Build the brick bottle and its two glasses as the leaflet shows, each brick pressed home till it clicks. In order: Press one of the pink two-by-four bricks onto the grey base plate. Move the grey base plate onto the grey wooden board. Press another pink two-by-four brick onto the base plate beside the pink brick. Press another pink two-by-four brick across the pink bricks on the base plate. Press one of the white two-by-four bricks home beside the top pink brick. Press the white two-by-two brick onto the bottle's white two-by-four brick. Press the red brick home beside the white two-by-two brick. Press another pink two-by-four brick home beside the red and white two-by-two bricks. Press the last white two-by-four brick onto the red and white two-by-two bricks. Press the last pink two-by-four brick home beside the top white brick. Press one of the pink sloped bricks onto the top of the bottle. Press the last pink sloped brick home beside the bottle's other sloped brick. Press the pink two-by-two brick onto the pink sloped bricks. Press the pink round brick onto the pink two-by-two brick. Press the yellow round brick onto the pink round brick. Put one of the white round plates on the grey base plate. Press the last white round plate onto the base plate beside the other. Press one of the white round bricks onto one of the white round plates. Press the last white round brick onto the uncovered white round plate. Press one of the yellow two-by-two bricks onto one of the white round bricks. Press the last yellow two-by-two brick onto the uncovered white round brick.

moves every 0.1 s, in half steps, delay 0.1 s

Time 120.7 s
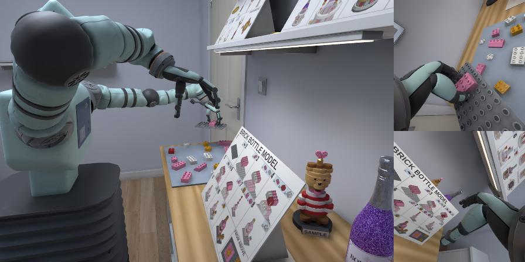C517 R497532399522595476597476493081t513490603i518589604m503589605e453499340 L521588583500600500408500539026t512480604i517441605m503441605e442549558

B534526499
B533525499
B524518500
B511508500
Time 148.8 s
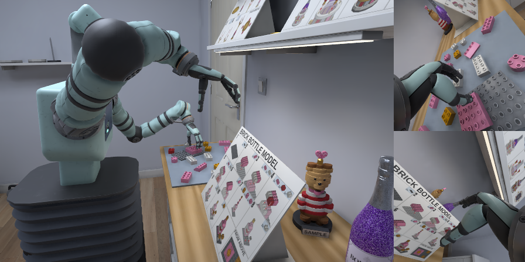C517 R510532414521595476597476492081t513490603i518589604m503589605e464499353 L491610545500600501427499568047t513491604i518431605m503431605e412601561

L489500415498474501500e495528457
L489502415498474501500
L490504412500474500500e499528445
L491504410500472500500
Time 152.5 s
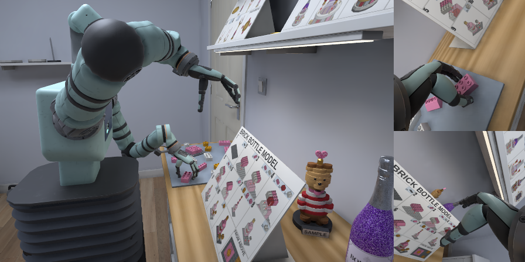C517 R511532414521595476597476492081t513490603i518589604m503589605e464499353 L484621486499600500403499524048t513491604i518431605m503430605e414611537

Lt500496500i500503500m500503500
Lt500490500i500508500m500508500
Lt500488500i500511500m500512500
Lt500490499i500506499m500503499
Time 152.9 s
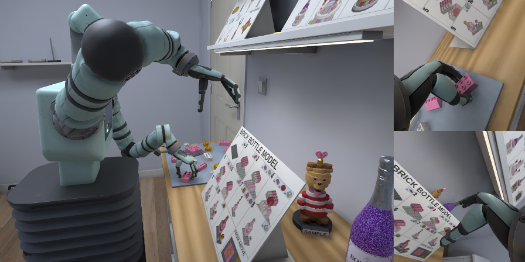C517 R511532414521595476597476492081t513490603i518589604m503589605e464499353 L484621486499600500403499524033t513483604i518438605m503438605e414611537

Lt500501500i500502500m500501500
Lt500498500i500503500m500503500
Lt500494499i500505499m500502499
Lt502477494i499515496m500508498
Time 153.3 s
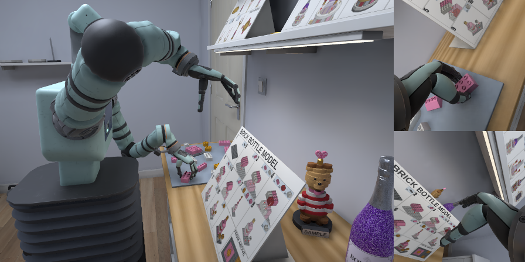C517 R511532414521595476597476492081t513490603i518589604m503589605e464499353 L484621486500600500403500524027t513481604i518441605m503440605e414611537

L498498501t500498500i500502500m500503500
Lt501490498i500507499m500504500
Lt502476491i499517494m501509497
Lt502473490i499519494m501510497
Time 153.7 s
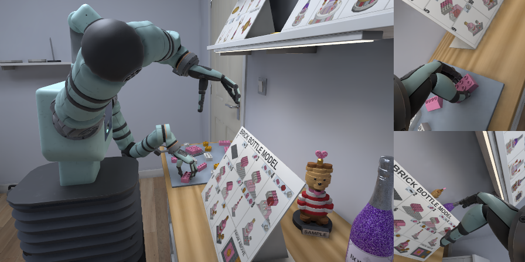C517 R511532414521595476597476492081t513490603i518589604m503589605e464499353 L485621486500600500403500524021t513477604i518444605m503442605e414611537

Lt502479493i499515496m500508498
Lt501483495i500512497m500506498
Lt501487497i500509498m500505499
Lt500490497i501507498m500504499
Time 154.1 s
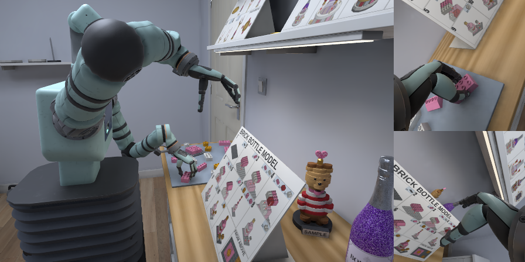C517 R511532414521595476597476492081t513490603i518589604m503589605e464499353 L485621486500600500403500524021t513478604i517444605m504443605e414611537

L498496501t500492498i500506499m500503500
L498476501t500493499i500505499
L499448503t500494499i500504499
L500434519499506498500t500496499i500503499m500502499e527494492
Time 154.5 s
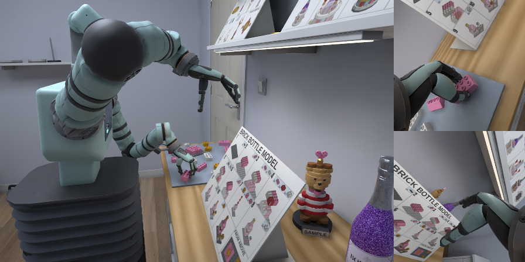C517 R511532414521595476597476492081t513490603i518589604m503589605e464499353 L485616486500600500403500524022t512478605i518445605m503444605e416611534

L503432537499512498500t500496499
L505448562500518500500t500497500i500502500m500501500
L508468580500522500500
L510482586499524498500i500501500
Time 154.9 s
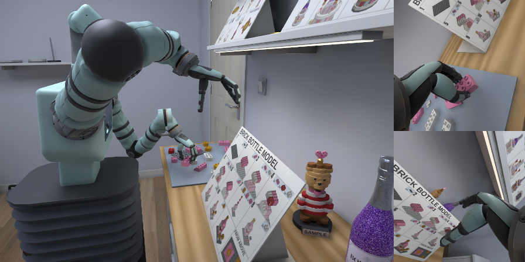C517 R511532414521595476597476492081t513490603i518589604m503589605e464499353 L486605499500600500407500537022t512479605i518444606m503444606e420608542

L510488588499526498500
L508492588499526498500t501497499e483478559
L508494588499524498500
L508496586500524500500e486480543
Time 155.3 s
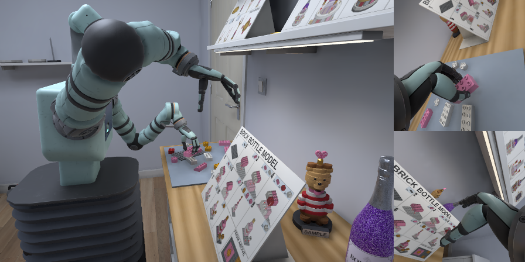C517 R510532414521595476597476493081t513490603i518589604m503589605e464499353 L489604518502600498416502554022t513479605i518444606m503444606e416604556

L508498588500524500500t500498500
L508500586499524498500
L510500586499524498500e498478530
L509502584502526499500
